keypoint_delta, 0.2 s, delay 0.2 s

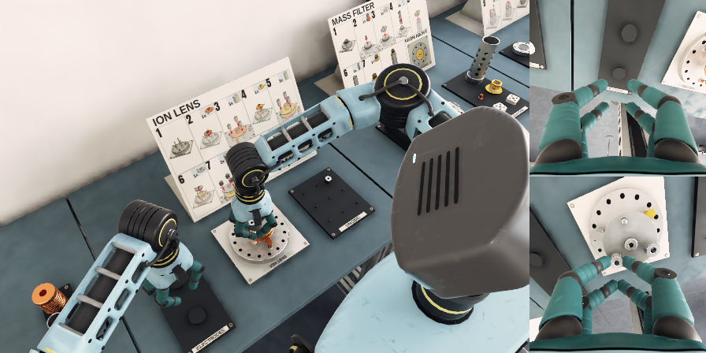R -53 774 482, 0 100 0, 96 0 29, 11, tips 19 -15 130, 19 12 130, -19 6 127, -19 -6 127. L -197 728 325, 0 100 0, 67 0 74, 25, tips 19 21 131, 19 -21 131, -19 -20 131, -19 20 131. Base. Camera 892, -3 77 63, 100 4 0

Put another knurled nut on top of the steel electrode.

R490501500509500514487501485t500510496i500483492m500493497r500507497 L500500500497500497503500504t500500500i500500500m500500500r500500500 B500500500
